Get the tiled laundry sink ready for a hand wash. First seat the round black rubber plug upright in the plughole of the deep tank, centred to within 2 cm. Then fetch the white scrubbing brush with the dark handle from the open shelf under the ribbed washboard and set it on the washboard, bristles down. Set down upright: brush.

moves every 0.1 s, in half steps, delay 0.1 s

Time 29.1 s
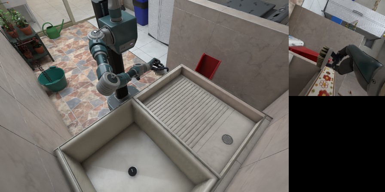C552 R532680468594532509490501599007t515532624i525555626m506554625r490542556l478542551e453626375

R531386497501484498500
R539396472501490498500
R549418442
R555448415500504500500
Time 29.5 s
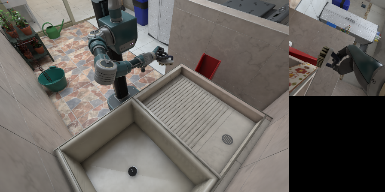C552 R539659464593532517482501598007t515532624i525555626m506554625r490542556l478542551e447615374

R556478398500512500500
R553502393500516500500
R549520395498516499500
R547530396498516499500e484556500
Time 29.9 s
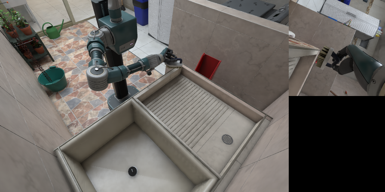C552 R550656441594532509490501599007t515532624i525555626m506554625r490542556l478542551e439627372

R546544401498516499500e490550502
R543558408497516500500e495560506
R533568426499512502500e497580513
R522570448500508500500
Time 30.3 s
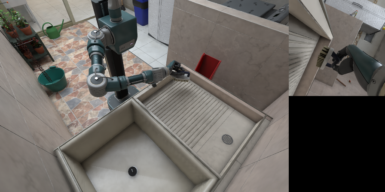C552 R560669418595532498502502600007t515532624i525555626m506554625r490542556l478542551e438640373

R511562471500506500500
R506544487
R502524494
hold
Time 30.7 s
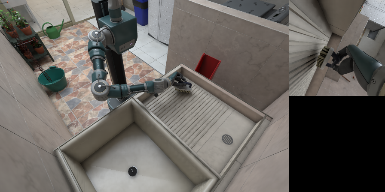C552 R562679413594532496504502600007t515532624i525555626m506554625r490542556l478542551e438650376

R500502503
hold
hold
R500500503t503515495i497489496r500501500
R500506503
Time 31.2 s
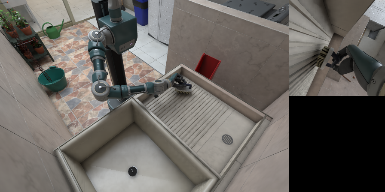C552 R562680413594532495504502600007t515532624i525555626m506554625r490543556l478542551e438650376

R500510503
R500510503
R500508503
R500510503
